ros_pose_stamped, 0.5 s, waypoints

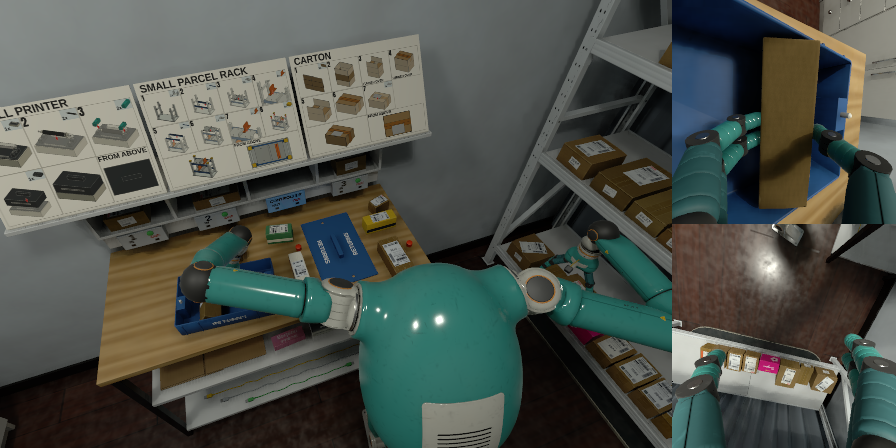R 199 -520 71, 0 0 -100, 87 50 0, 126, tips 0 -75 146, 12 74 147, -12 74 147. L 311 634 57, -31 54 -78, -10 80 59, 50, tips 0 37 145, 12 -30 146, -12 -30 147. Base. Camera -365 265 1084, 67 -5 -74, -11 -99 -3
right_pose: {position: {x: 0.1988, y: -0.5195, z: 0.0710}, orientation: {x: -0.500, y: -0.866, z: 0.001, w: 0.000}}
right_gripper: {position: 0.1261}
right_thumb: {thumb_x: 0.0000, thumb_y: -0.0749, thumb_z: 0.1456}
right_index: {index_x: 0.0115, index_y: 0.0737, index_z: 0.1467}
right_middle: {middle_x: -0.0115, middle_y: 0.0737, middle_z: 0.1467}
left_pose: {position: {x: 0.3108, y: 0.6340, z: 0.0573}, orientation: {x: 0.095, y: -0.940, z: -0.299, w: 0.136}}
left_gripper: {position: 0.0497}
left_thumb: {thumb_x: 0.0000, thumb_y: 0.0372, thumb_z: 0.1449}
left_index: {index_x: 0.0115, index_y: -0.0295, index_z: 0.1463}
left_middle: {middle_x: -0.0115, middle_y: -0.0296, middle_z: 0.1466}
base: {forward: 0.0000, left: 0.0000, turn_left: 0.000}

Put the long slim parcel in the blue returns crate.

right_pose: {position: {x: 0.1988, y: -0.5196, z: 0.0709}, orientation: {x: -0.500, y: -0.866, z: 0.001, w: 0.000}}
right_index: {index_x: 0.0115, index_y: 0.0736, index_z: 0.1468}
right_middle: {middle_x: -0.0115, middle_y: 0.0736, middle_z: 0.1468}
left_pose: {position: {x: 0.3120, y: 0.6227, z: 0.0554}, orientation: {x: 0.106, y: -0.898, z: -0.405, w: 0.138}}
left_gripper: {position: 0.0349}
left_thumb: {thumb_x: 0.0000, thumb_y: 0.0078, thumb_z: 0.1370}
left_index: {index_x: 0.0115, index_y: -0.0067, index_z: 0.1395}
left_middle: {middle_x: -0.0115, middle_y: -0.0067, middle_z: 0.1402}
